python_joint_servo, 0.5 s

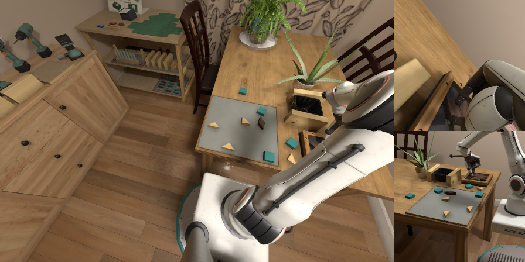R joints 29 22 104 -68 64 67, 484 -397 54, -25 -4 -97, 5 -100 3, 11, tips 21 44 176, 22 90 178, 9 62 104, -14 57 92, -30 56 83. Torso joints 377. Base. Camera 7 174 669, 50 14 -85, 27 -96 0
arm.servo_j([0.507, 0.390, 1.812, -1.190, 1.121, 1.169])
arm.gripper.move(0.011)
arm.move_thumb(0.021, 0.044, 0.176)
arm.move_index(0.022, 0.090, 0.178)
arm.move_middle(0.009, 0.062, 0.104)
arm.move_ring(-0.014, 0.057, 0.092)
arm.move_little(-0.030, 0.056, 0.083)
torso.move(0.377)
base.move(0.000, 0.000, 0.000)

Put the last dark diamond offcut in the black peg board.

arm.servo_j([0.556, 0.269, 1.929, -1.124, 0.923, 1.320])
arm.gripper.move(0.000)
arm.move_thumb(0.022, 0.052, 0.175)
arm.move_index(0.023, 0.083, 0.176)
arm.move_middle(0.009, 0.061, 0.101)
arm.move_ring(-0.014, 0.058, 0.089)
arm.move_little(-0.030, 0.056, 0.081)
